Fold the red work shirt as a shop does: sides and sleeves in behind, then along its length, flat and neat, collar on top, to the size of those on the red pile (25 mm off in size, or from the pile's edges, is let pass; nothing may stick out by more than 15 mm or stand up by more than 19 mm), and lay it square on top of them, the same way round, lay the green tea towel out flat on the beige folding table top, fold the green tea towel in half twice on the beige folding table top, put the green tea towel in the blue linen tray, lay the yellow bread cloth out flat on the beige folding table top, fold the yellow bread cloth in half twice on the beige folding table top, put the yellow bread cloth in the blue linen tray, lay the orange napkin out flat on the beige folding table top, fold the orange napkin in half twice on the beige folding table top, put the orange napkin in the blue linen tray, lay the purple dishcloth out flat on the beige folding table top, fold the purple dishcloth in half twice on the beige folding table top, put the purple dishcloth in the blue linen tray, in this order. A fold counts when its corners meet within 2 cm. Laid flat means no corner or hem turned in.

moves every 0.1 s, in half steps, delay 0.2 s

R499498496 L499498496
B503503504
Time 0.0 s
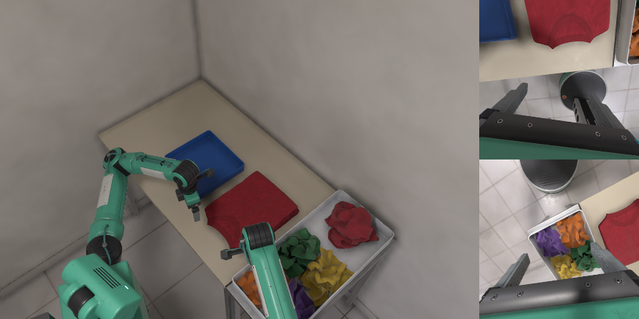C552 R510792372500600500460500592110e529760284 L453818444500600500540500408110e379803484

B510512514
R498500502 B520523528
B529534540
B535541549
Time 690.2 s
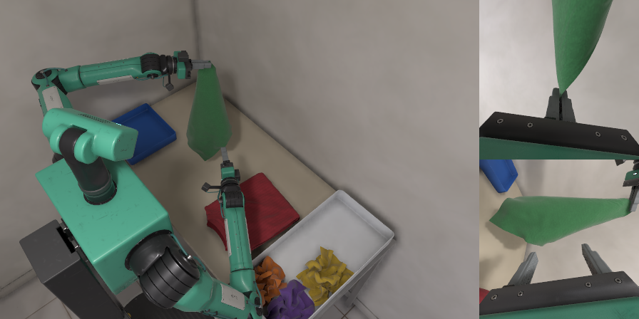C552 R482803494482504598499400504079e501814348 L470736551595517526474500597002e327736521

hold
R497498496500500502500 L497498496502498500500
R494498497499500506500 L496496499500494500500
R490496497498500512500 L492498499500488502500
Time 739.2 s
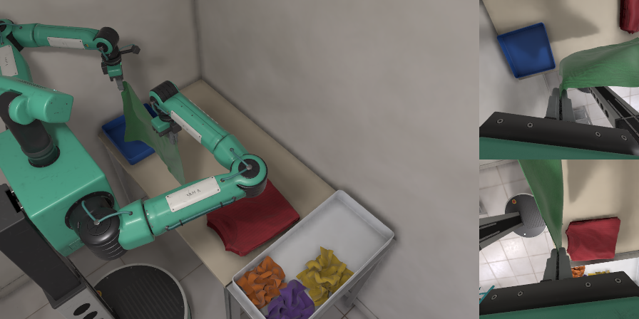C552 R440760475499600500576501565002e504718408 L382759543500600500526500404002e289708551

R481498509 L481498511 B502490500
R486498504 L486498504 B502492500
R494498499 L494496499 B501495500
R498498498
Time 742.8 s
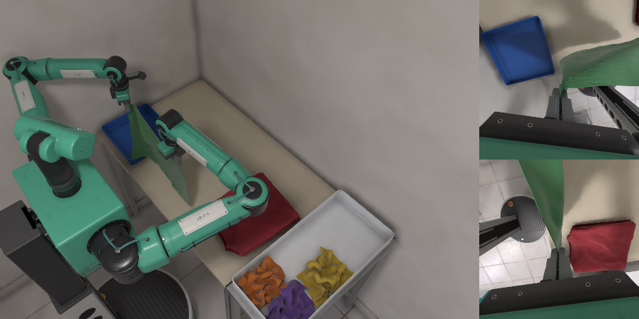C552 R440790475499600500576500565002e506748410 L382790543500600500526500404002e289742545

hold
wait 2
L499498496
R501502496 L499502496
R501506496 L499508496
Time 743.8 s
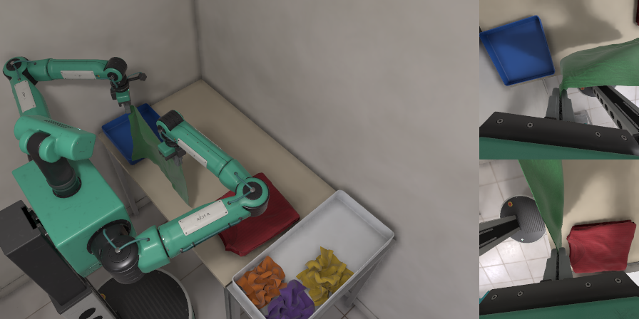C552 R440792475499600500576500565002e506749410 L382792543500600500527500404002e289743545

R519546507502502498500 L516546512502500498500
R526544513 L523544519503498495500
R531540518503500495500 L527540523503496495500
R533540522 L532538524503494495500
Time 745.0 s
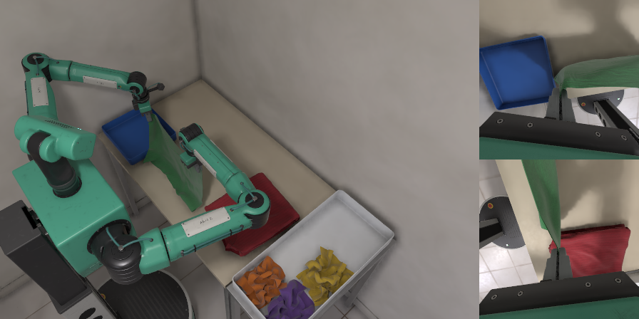C552 R458818487504600503577495564002e508763408 L398818557505600503534501406002e304743552

R536538525503500495500 L536534527503494495500
R536538527 L536536525503494495500
R534538526504500497500 L534536526503496495500
R534536526505500495500 L532536528503496495500
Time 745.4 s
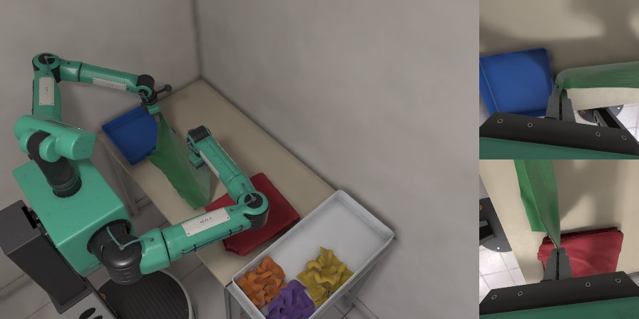C552 R466827494507600506576491564002e506767409 L406828564508600505538502408002e314746555

R534536526 L534536528501494496500
R534536526503500495500 L534536526501494496500
R534538526503500495500 L534536526503494495500
R534536526503498495500 L534534528503494495500
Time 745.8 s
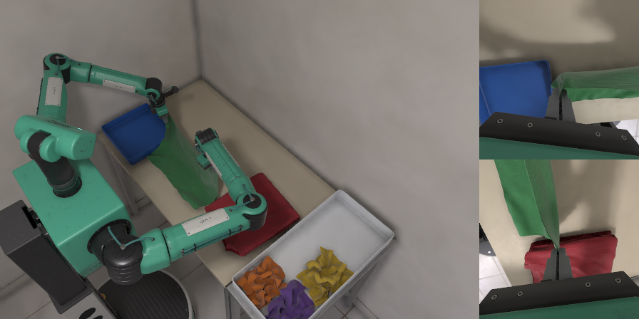C552 R472835499509599508576488564002e505770410 L412835570510599507541502409002e320748557

R534536526504500497500 L532534528503494495500
R534534526506500497500 L534534526503494495500
R534534526505500495500 L534534526503494495500
R534536526 L534534526503494495500
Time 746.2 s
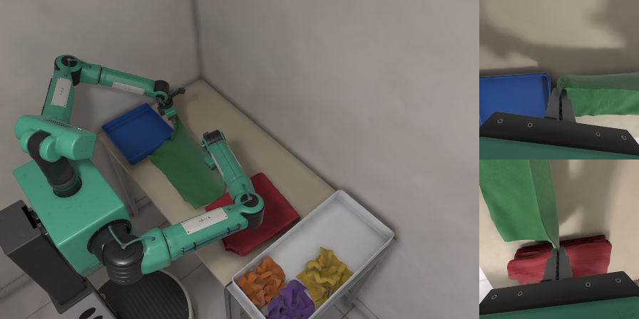C552 R481844506512599510576485563002e503775413 L420844577513599509545502411002e330752559

R534538526503500495500 L534536528503494495500e551518501
R534536526 L534536528503494495500
R534536526503500495500 L534534528503494495500
R536534525505500495500 L534534526
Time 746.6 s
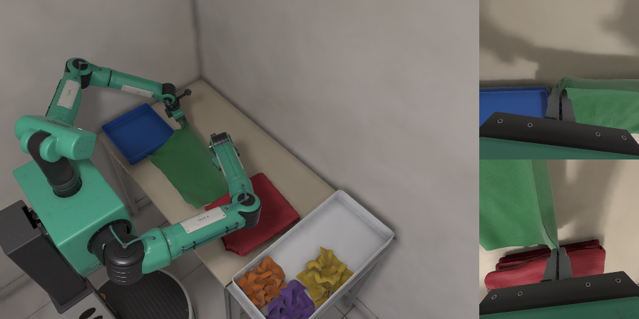C552 R488852512514598512575482563002e500779417 L428852583515598511549503413002e339756559

R534538526 L532536526503496495500
R536536525503500495500 L532536528503494495500
R534536526503500495500 L534536528503494495500
R534536526505500495500 L536536525503494495500
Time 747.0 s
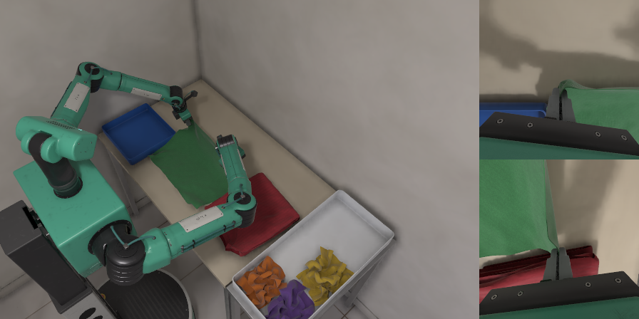C552 R494859518516598514575479563002e497782420 L434859589517598513551502414002e346760559

R534536528505498495500 L534536526505494495500
R534538526505500493500 L534536528505494493500
R532536526507500491500 L532536528505496491500
R532536526507500491500 L532536526507496491500
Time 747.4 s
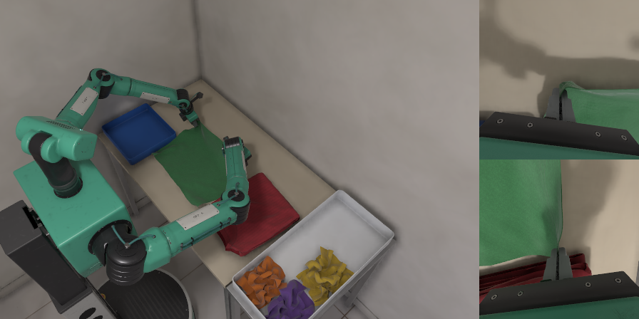C552 R502867524518597516574476563002e491787425 L442868595519597516555503416002e355767557

R532534524507500493500 L532532524507496493500
R527530521507500493500 L529528522505496493500
R522522513 L520522515503496494500
R513512506503500495500 L513512508
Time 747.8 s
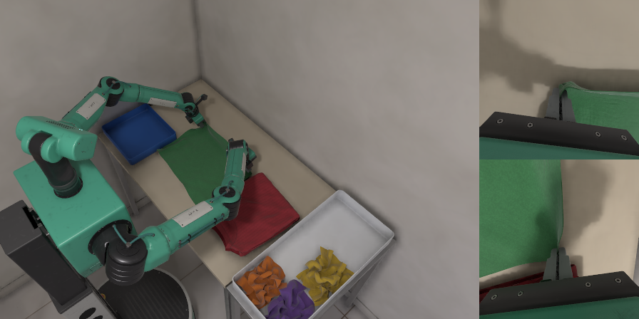C552 R509876530523595520573470561002e483791432 L449876601524595520557502418002e363775554

R506504503 L506504503504498497500
hold
hold
L498496498
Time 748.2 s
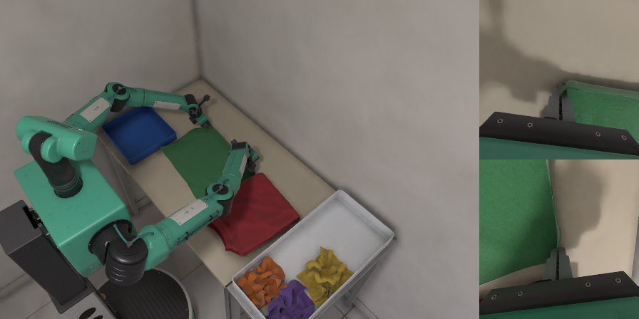C552 R512880533526594522572466561002e477794435 L452880604527594522559502419002e367780552

hold
hold
hold
R501496492
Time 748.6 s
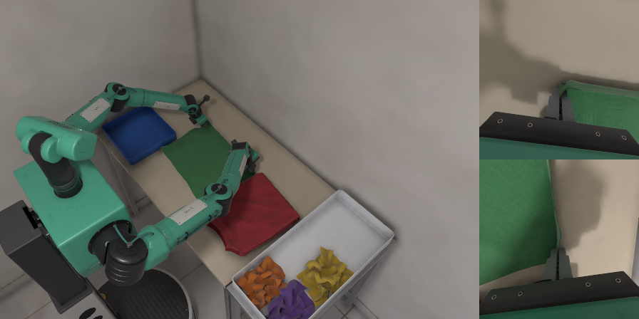C552 R512880533526594522572466561002e477794436 L452880604527594522559502419002e367780552

R503496490
R504496487
R505496489
hold
hold
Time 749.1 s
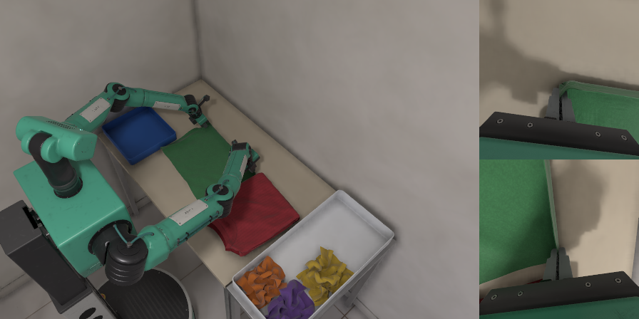C552 R513880532526594522572466561002e479794434 L452880604527594522559502419002e367780552

hold
R499496492 L501496494
R500496486 L505496489500500500500 B502500502
R503496475500502498500 L507496481500502500500 B505500506
R504498467500504500500 L513498476500504500500 B508500509
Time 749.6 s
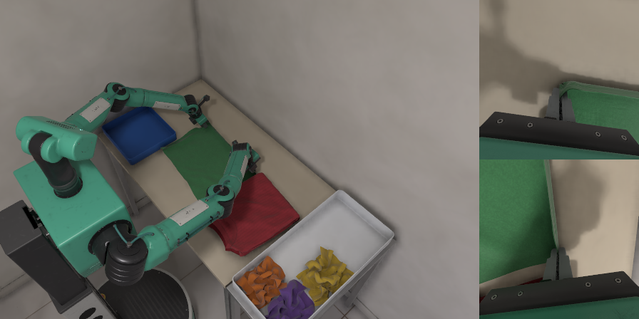C552 R513880532526594522572466561002e479794434 L452880604527594522559502419002e367780552

R505500459500506500500 L516498472500504500500 B511500511
R505498451500506500500 L519498465500504500500e519496493 B513500513
R505496447500506500500 L521496461500506500500 B514500515
R506496443500506500500 L522496457500506500500 B515501517
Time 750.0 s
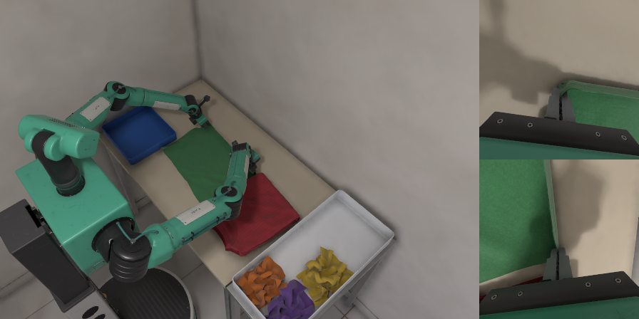C552 R513880531526594522572466560002e491793432 L452880604527594522559502419002e367779554

R504498441500508500500 L522496455500506500500 B515501517
R507498445500508500500 L522498457500506500500 B515500517
R505500447500506500500 L521498459500506500500 B514500516
R505498449500504500500 L519496461500506500500 B513500514
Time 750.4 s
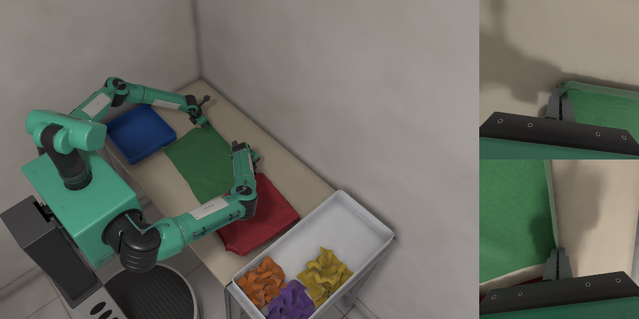C552 R513879531526594522572466560002e500791432 L452879604527594522559502419002e366777558

R504498455500504500500 L516496468500504500500 B512500512
R503498465500504500500 L513496474500504500500 B510500510
R503498475500504500500 L507496481 B507500508
R500498486 L504498487
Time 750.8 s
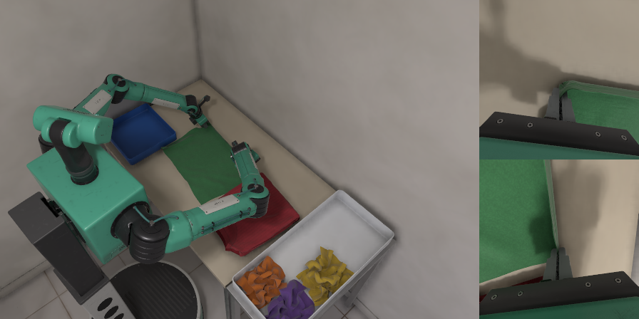C552 R513879531526594522572466561002e510790433 L452880604527594522559502419002e366776561

hold
hold
hold
hold
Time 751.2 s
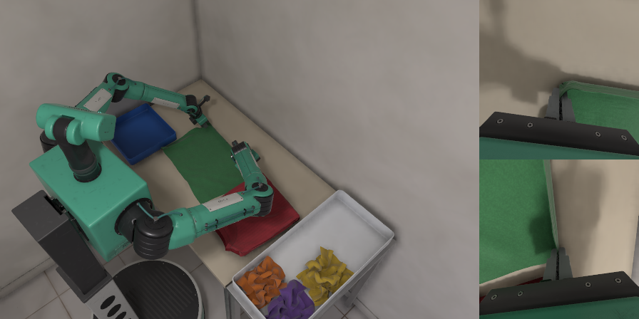C552 R513879531526594522572466560002e513790434 L452880604527594522559502419002e365776562

R502498500498500502500 L501498496
R506496499497500505500 L503496494500500502500
R512494500495500507500 L505494493499502504500
R516494502491500509500 L509492493497502505500
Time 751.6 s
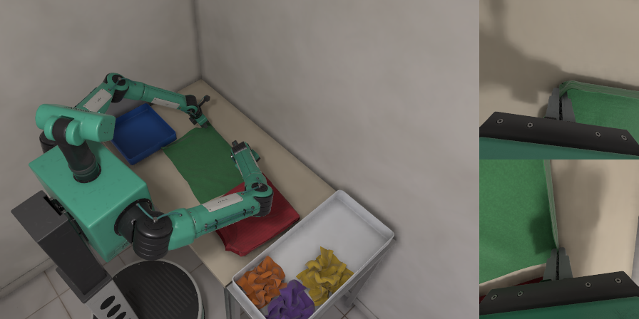C552 R513879531526594521572467561002e512790434 L452880604527594522559502419002e365776562

R519494505490500514500 L513492492497504506500
R521494507488500516500 L513492494495502507500
R521496507488500514500 L514496498495500507500
R519500509488500514500 L514500500497498505500
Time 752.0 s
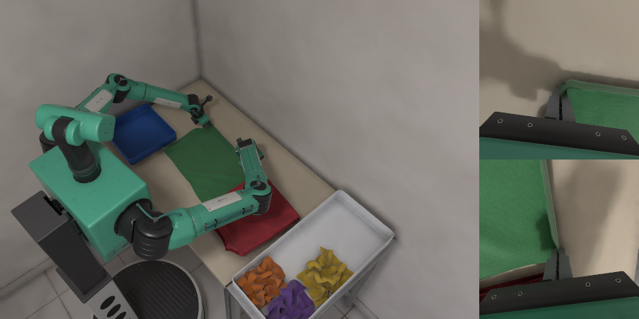C552 R517878533517597515575477562002e510790438 L455879603523595519557503418002e369776561

R517504510488500514500 L512502502497496505500
R513504508489500512500 L511504505
R508502503493500507500 L506504503498496502500
R504500499497500505500 L504500499
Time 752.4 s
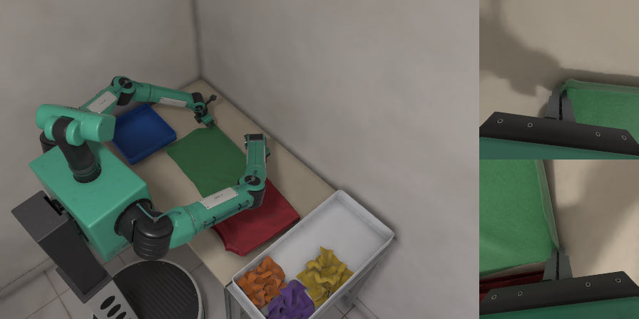C552 R521879535508599507576490564002e505791444 L457879603520597516558502418002e373778559

L502498498
hold
hold
hold
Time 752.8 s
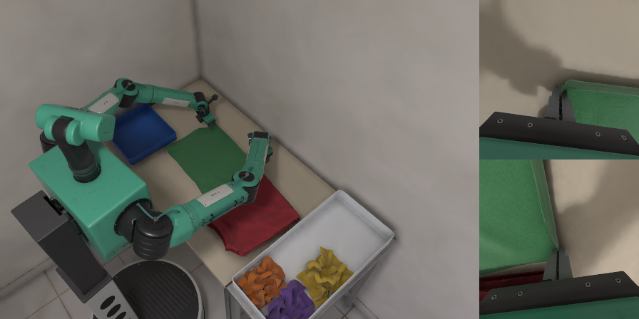C552 R522880536504600503577495564002e500792448 L459880604518597516559502419002e376780558

hold
R500498498
hold
R500498498
hold
R499496496
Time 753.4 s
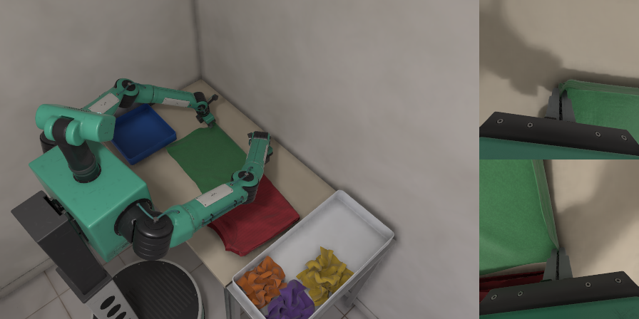C552 R522880536504600504577495564002e500792448 L459880604519597516559502419002e376780558

hold
hold
hold
R502498498500500500514 L500498498500500500515
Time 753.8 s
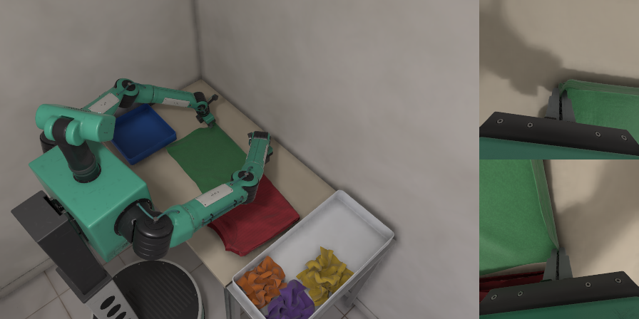C552 R523880536504600504577495564002e500792448 L459880604519597516559502419002e376780558

R502498498500500500506 L500498498500500500506
R500498498502500498496 L500498498500500500507
R502498500 L500496500
R506498501504500497500 L500494502500500498503
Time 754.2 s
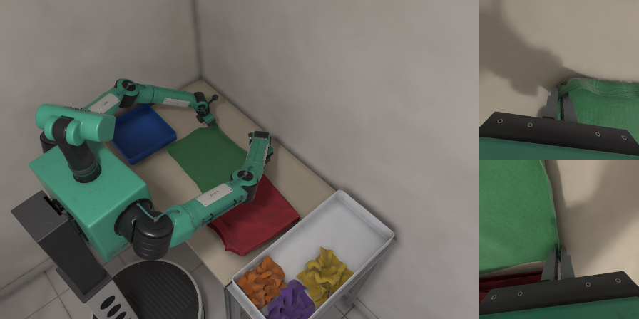C552 R523880536504600503577495564006e499792449 L459880604518597516559502419006e376780558

R506496503505500495500 L503494506502498498500
R509496505505500493503 L504494512503496495500
R511494509507500491500 L508494515503496494500
R514494510509500491500 L508496517503496494500
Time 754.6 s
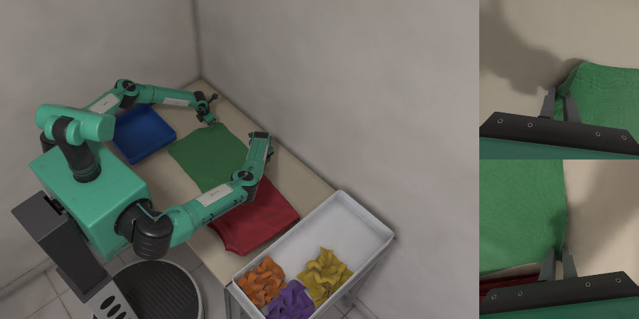C552 R524880537507600506576491564015e500792449 L459880606519597516560502420014e376780558

R513494508509500491500 L508496517505494493500
R513494508509500491500 L508494515505494493505
R513492508509498489500 L506492515505496493500
R509484507507500491506 L504484512501494494500
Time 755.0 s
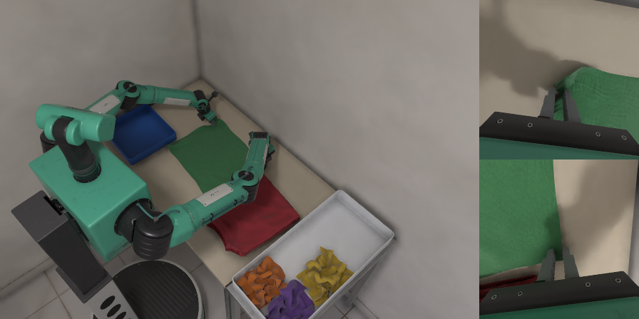C552 R528879541514598512575481563015e501791448 L461879610524595520563501422019e377782557

R503472506504500497500 L501472510499488496500
R499462504500500502507 L499460508496484499506
R496456503498500502500 L499456504494484499500
R496456501498500502503 L499456504494486499503
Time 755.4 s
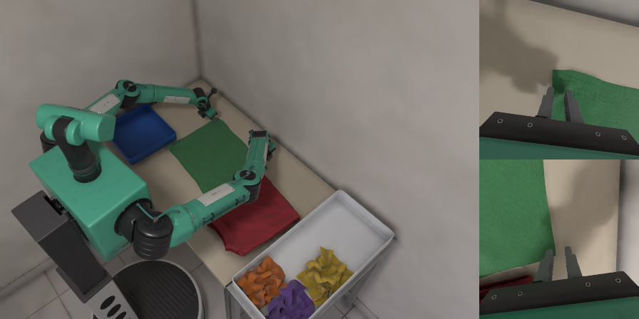C552 R529876542518597515574477563026e502790447 L462876613525594522568499426026e377781557

R496460501498500502500 L498460502496488499500
R496470501 L498470500496490501500
R498478500 L498478500498494500500
hold
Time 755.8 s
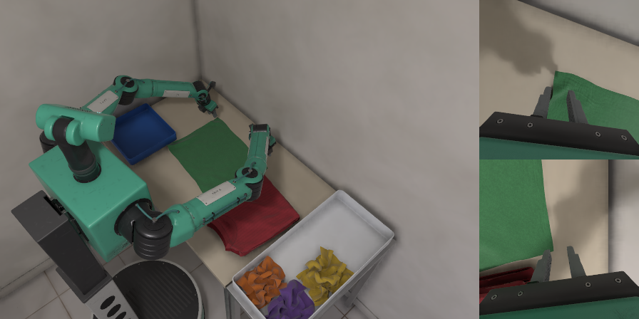C552 R529868543516598514575479563029e504786447 L462868614524595520575495434028e376776559

R499494496 L497494496500498500500
R497496496500500500504 L499496496500500500505
hold
L497498496500500500497
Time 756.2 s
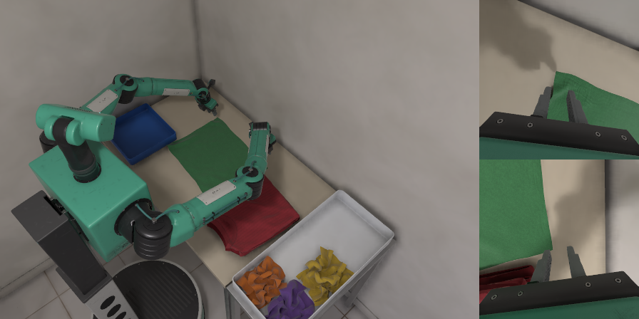C552 R529866544516598514575479563029e504784448 L462866615523595520576495435029e376775559

R497498496500500500497
hold
R499498496 L499496496
hold
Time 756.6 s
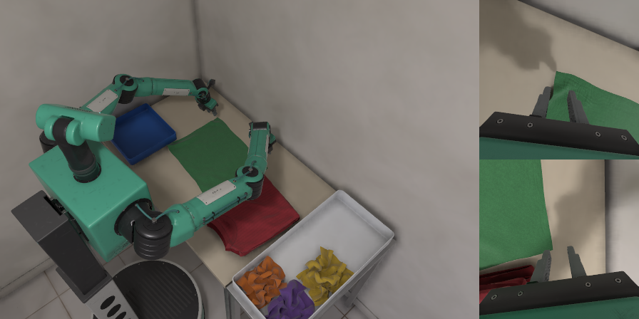C552 R528866544516598514575479563030e504784448 L462866615524595520576495435030e376775559

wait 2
R493494493498500502504 L499494496500496500500
R485488490498500502503 L497488494498492500505
R474480483498500502500 L497482492494486503500
R465474477497500505500 L495474493491480505500
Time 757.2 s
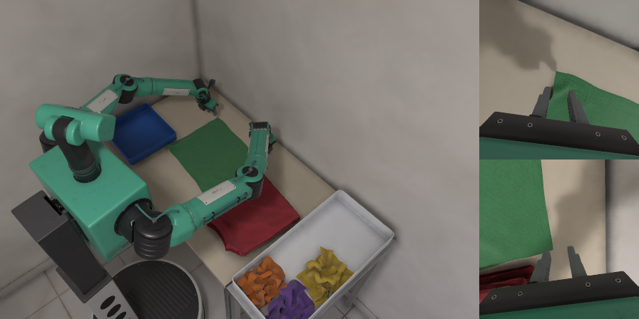C552 R528866544515598513575480563034e504784448 L462866615523595520577494436030e376775559

R456466470495500507500 L497468490489474508500
R449464469493500509505 L495466491489470508500
R445464467493500509500 L494466489489468508500
R443462467493500507507 L494464489487468508505
